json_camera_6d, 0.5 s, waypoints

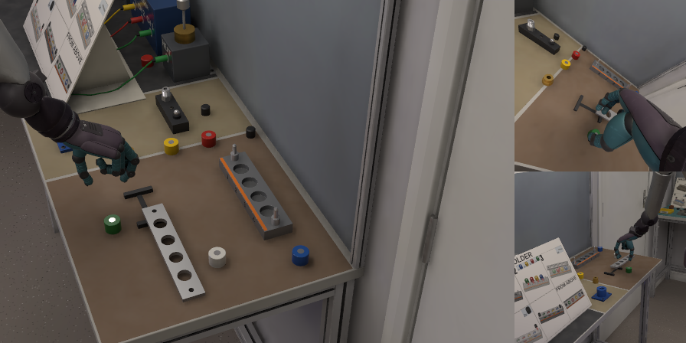R -271 7 1440, -1 77 64, 95 -18 23, 46, tips 15 16 125, 24 77 126, 6 78 125, -10 40 66, -21 39 60. Base. Camera 1021, 1 -77 -64
{"arm": {"position": [-0.271, 0.007, 1.440], "rotation": [-0.298, -0.609, 0.736, 0.955, -0.183, 0.235], "gripper": 0.046, "thumb": [0.015, 0.016, 0.125], "index": [0.024, 0.077, 0.126], "middle": [0.006, 0.078, 0.125], "ring": [-0.010, 0.040, 0.066], "little": [-0.021, 0.039, 0.060]}, "base": [0.000, 0.000, 0.000]}

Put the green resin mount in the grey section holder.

{"arm": {"position": [-0.264, 0.026, 1.418], "rotation": [-0.820, -0.374, 0.433, 0.572, -0.521, 0.633], "gripper": 0.047, "thumb": [0.015, 0.016, 0.124], "index": [0.024, 0.078, 0.126], "middle": [0.006, 0.078, 0.125], "ring": [-0.010, 0.040, 0.067], "little": [-0.021, 0.039, 0.060]}, "base": [0.000, 0.000, 0.000]}
